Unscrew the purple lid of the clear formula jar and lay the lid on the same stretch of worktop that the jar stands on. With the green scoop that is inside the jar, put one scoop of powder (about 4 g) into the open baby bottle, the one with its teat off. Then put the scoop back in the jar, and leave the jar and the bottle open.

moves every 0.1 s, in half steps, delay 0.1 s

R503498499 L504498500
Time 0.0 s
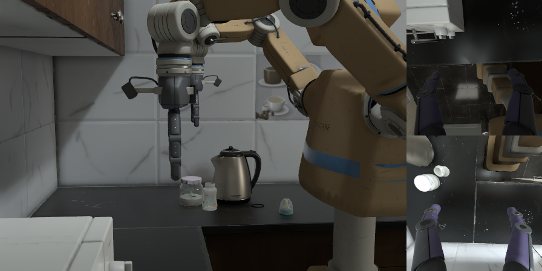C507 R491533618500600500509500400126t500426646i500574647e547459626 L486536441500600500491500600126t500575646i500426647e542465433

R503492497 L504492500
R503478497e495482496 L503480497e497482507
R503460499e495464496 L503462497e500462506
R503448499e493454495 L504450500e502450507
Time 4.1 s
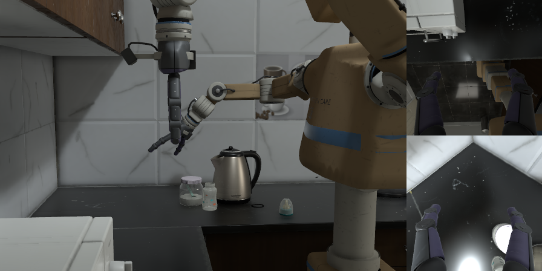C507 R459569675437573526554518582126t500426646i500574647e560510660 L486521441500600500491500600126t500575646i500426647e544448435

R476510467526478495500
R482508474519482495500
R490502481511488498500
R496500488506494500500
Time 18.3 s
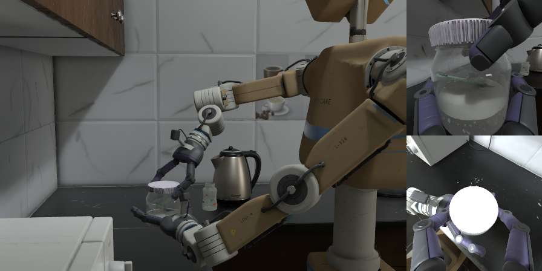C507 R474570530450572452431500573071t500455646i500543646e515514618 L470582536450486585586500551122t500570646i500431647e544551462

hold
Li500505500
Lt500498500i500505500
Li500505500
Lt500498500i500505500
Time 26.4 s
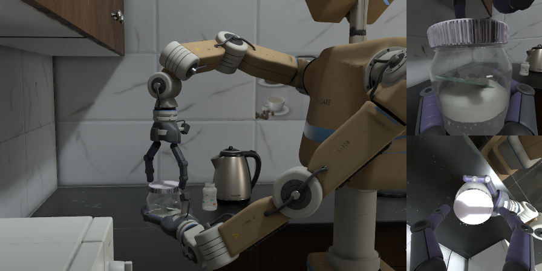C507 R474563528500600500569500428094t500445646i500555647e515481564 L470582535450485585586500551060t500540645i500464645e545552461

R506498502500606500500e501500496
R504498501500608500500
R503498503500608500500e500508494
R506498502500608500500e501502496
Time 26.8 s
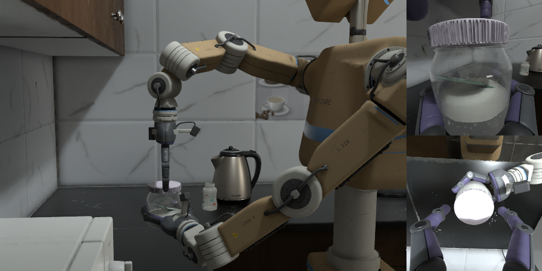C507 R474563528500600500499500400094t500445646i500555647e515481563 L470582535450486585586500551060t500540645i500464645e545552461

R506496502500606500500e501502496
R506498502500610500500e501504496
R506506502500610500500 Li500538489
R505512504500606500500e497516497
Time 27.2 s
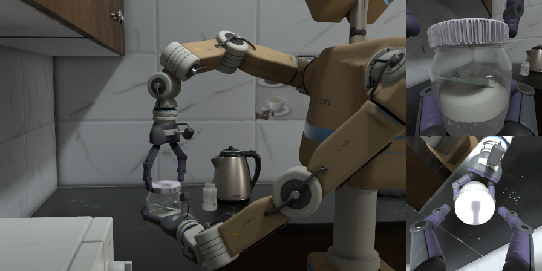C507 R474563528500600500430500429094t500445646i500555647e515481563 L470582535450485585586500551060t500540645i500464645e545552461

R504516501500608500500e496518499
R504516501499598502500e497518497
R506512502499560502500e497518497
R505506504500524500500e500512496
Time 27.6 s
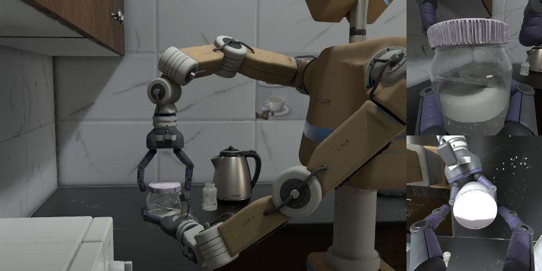C507 R474567528500600500400500492094t500445646i500555647e515484563 L470582535450486585586500551060t500540645i500464645e545552461

hold
hold
hold
hold
hold
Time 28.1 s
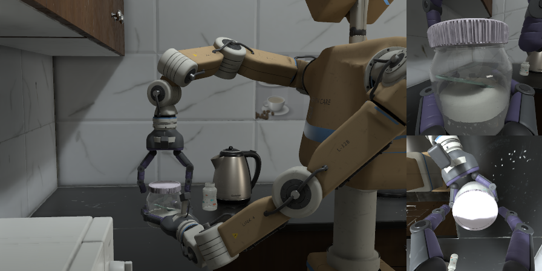C507 R474567528500600500400500496094t500445646i500555647e514485563 L470582535450485585586500551060t500540645i500464645e545552461

hold
R507498503
R507498505
R507498505
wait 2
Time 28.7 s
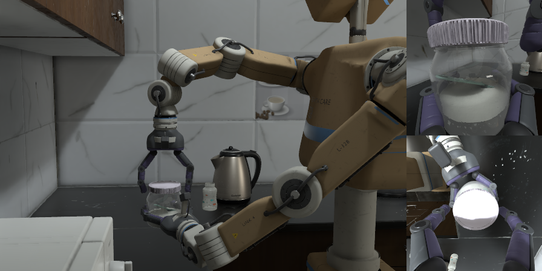C507 R475567528500600500400500496094t500445646i500555647e514485564 L470582535450485585586500551060t500540645i500464645e545552461

Rt500504500i500496500
hold
Rt500504500i500496500
Ri500496500
Rt500502500i500496500
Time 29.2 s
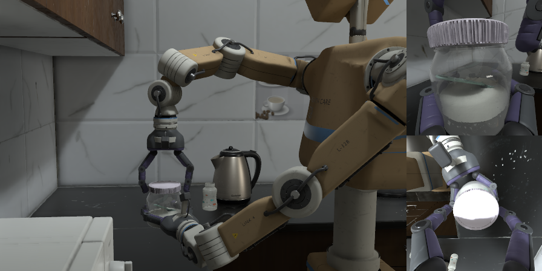C507 R475567528500600500400500496085t500449646i500550647e514485564 L470582535450485585586500551060t500540645i500464645e545552461

Rt500502500i500495500
Rt500503500i500501500
Rt500503500i500501500
Rt500503500
Rt500503500
hold
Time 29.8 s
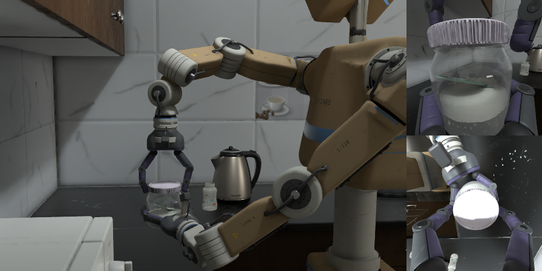C507 R475567528500600500400500496080t500454646i500550647e514485564 L470582535450485585586500551060t500540645i500464645e545552461

Rt500502500
Rt500500501i500495500
Rt500510500i500479499
Rt500523497i500462494
Rt500532492i500451486
hold
Rt500534491i500449484
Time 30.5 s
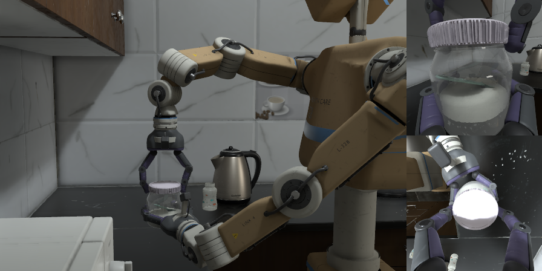C507 R475568528500600500400500496072t500458646i500547647e514485564 L470582535450485585586500551060t500540645i500464645e545552461

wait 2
R506498502500484500500
R506498502500464500500
R506496502500434500500
R507496503500404500500
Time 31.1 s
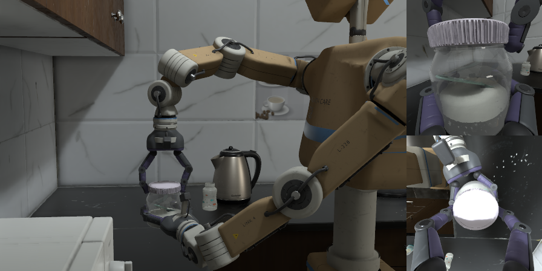C507 R474568528500600500401500486072t500458646i500547647e514485564 L470582535449485585585500552060t500540645i500464645e545553461

R507496503500388500500
R508494501500386500500
R506494500500390500500
R506496500501390498500
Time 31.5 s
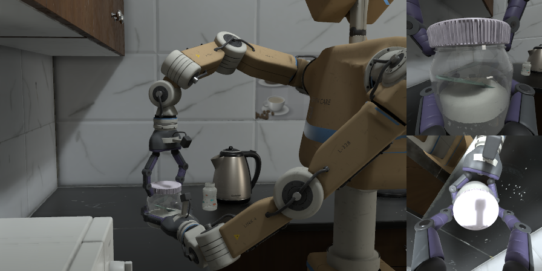C507 R474568529500600500434500424072t500458646i500547647e515481565 L470582535449485585585500552059t500541645i500464645e546553461

R508496501501388498500e502500494
R508496501500388500500e499506497
R508496501498390499500e498504499
R508496501500390500500e501500496
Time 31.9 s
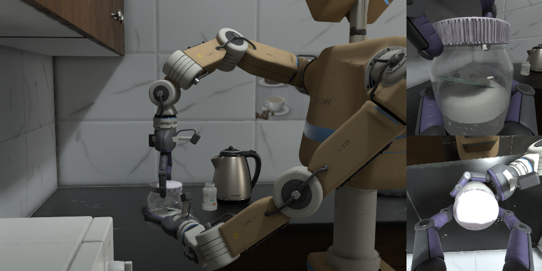C507 R474567529500600500507500400072t500458646i500547647e515480565 L470582535449485585586501551059t500541645i500465645e545552461

R508496501500390500500e500506496 Lt500471493i500537490
R510496502501388498500e501504496
R508494501501390498500e501502496
R508496501501390498500e501502496
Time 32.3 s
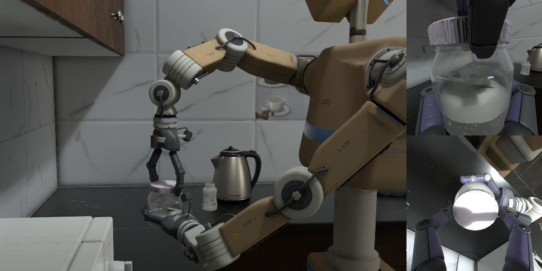C507 R474567528499600500575500434072t500457646i500546647e515479565 L470582536449485585586501551059t500541644i500465645e546553461

R508496501500392500500e500504496
R509496504500390500500e499504497
R509496505500388500500e499504497
R507496505500390500500i500452485e501500498
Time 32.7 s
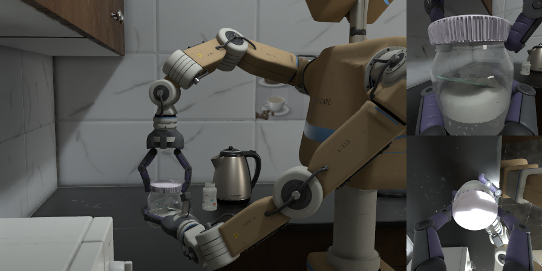C507 R474567528500600500600500506072t500456646i500545647e515479565 L470582536449485585586501551059t500541644i500465645e545552462

R507496503500392500500e502500494
R507496503502392501500e502500494
R506494502500392500500e500504496
R505494504500392500500e499506497
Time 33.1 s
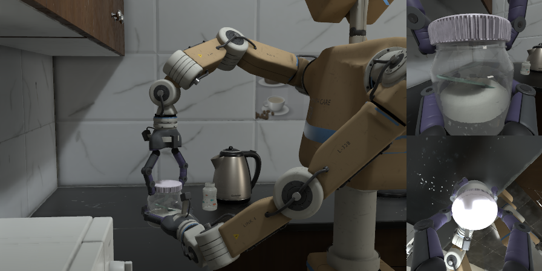C507 R475567528500600500566500575072t500456646i500545646e516479565 L470582536449486585586501551059t500541644i500465645e546553461

R505496504500390500500
R505496504500388500500e501502498
R506494502500390500500e500502500
R506496502500392500500e500502500
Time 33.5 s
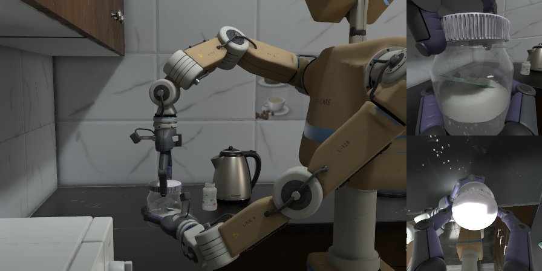C507 R475567528500600500494500600072t500456646i500545646e516479564 L470582536449486585586501551059t500541644i500465645e545552461

R505496504500390500500 Lt500465491i500544483
R505496504500398500500
R503492503500434500500
R504486501
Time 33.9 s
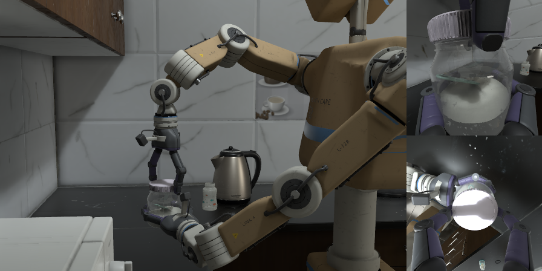C507 R475567528500600500426500568072t500456646i500545646e516476565 L470582536450486585586501551058t500541644i500466645e545552461

R504480501
R504472501
R504462501
R504458501
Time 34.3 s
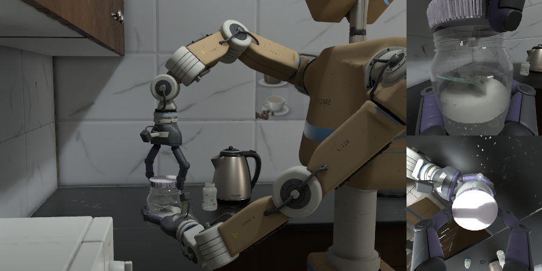C507 R475563528500600500419500559072t500456646i500545646e517474565 L470582535450486585586500551058t500541644i500465645e545552461

R506472502
hold
R504496501
hold
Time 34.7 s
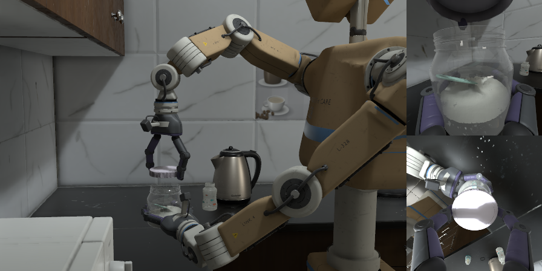C507 R475558528500600500419500559072t500456646i500545646e519470565 L470582535450486585586500551058t500541644i500465645e545552461

hold
R504498501
R502498501
hold
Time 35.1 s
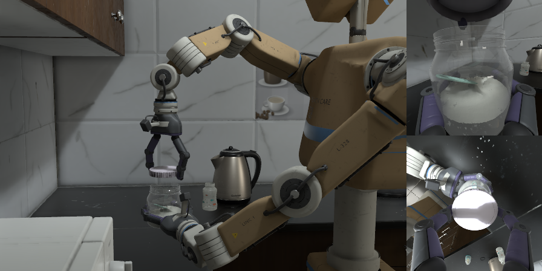C507 R475558528500600500419500559072t500456646i500545646e519470565 L470582535450486585586500551058t500541644i500465645e545552461

hold
hold
hold
hold
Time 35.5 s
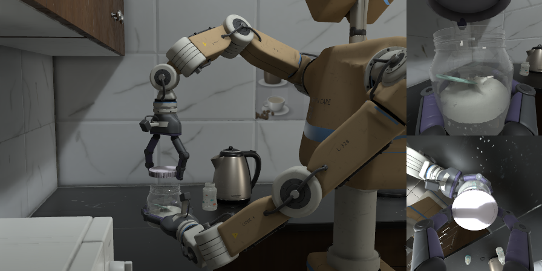C507 R475558528500600500419500559072t500456646i500545646e519471564 L470582535450486585586500551058t500541644i500465645e545552461

hold
hold
hold
hold
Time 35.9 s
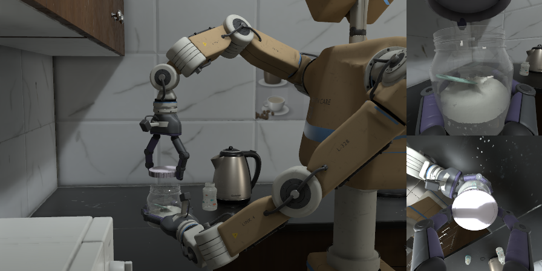C507 R475558528500600500419500559072t500456646i500545646e519471564 L470582535450485585586500551058t500541644i500465645e545552461

hold
hold
hold
hold
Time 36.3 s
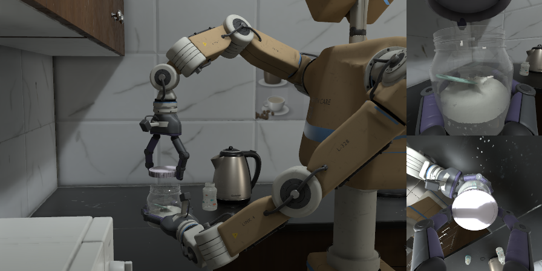C507 R475558528500600500419500559072t500456646i500545646e519471564 L470582535450485585586500551058t500541644i500465645e545552461

hold
hold
hold
hold
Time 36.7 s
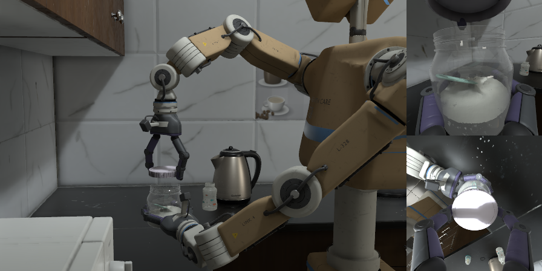C507 R475558528500600500419500559072t500456646i500545646e519471564 L470582535450485585586500551058t500541644i500465645e545552461

hold
hold
hold
hold
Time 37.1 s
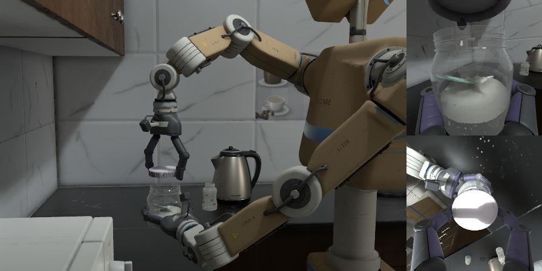C507 R475558528500600500419500559072t500456646i500545646e519471564 L470582535450485585586500551058t500541644i500465645e545552461

hold
hold
hold
hold
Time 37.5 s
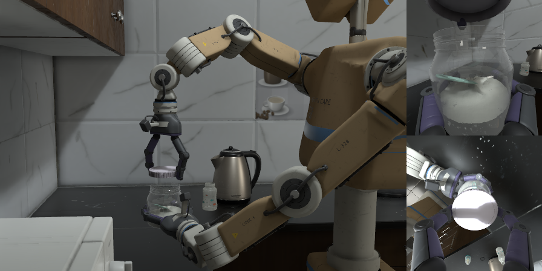C507 R475558528500600500419500559072t500456646i500545646e519471564 L470582535450485585586500551058t500541644i500465645e545552461

hold
hold
hold
hold
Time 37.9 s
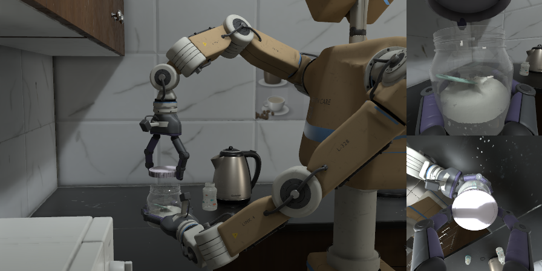C507 R475558528500600500419500559072t500456646i500545646e519471564 L470582535450485585586500551058t500541644i500465645e545552461

hold
hold
hold
hold
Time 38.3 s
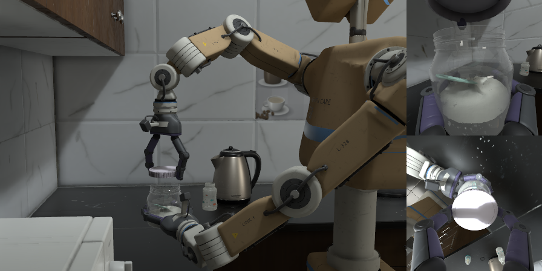C507 R475558528500600500419500559072t500456646i500545646e519471564 L470582535450485585586500551058t500541644i500465645e545552461

hold
hold
hold
hold
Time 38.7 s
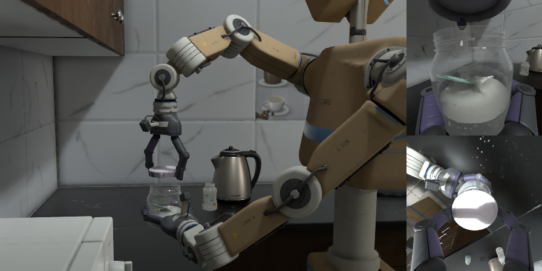C507 R475558528500600500419500559072t500456646i500545646e519471564 L470582535450485585586500551058t500541644i500465645e545552461

hold
hold
hold
hold
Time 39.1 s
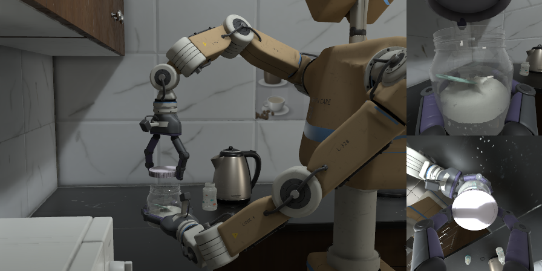C507 R475558528500600500419500559072t500456646i500545646e519471564 L470582535450485585586500551058t500541644i500465645e545552461

hold
hold
hold
hold
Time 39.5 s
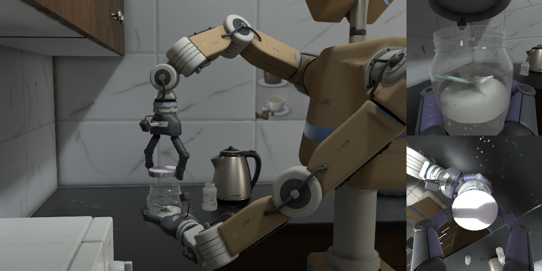C507 R475558528500600500419500559072t500456646i500545646e519471564 L470582535450485585586500551058t500541644i500465645e545552461

hold
hold
hold
hold
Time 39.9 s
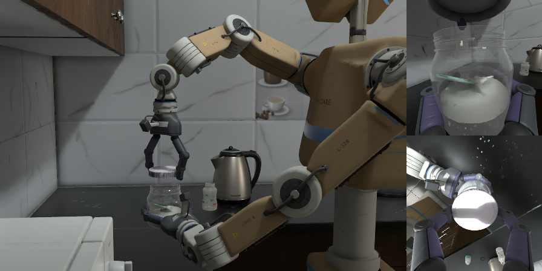C507 R475558528500600500419500559072t500456646i500545646e519471564 L470582535450485585586500551058t500541644i500465645e545552461

hold
hold
hold
hold
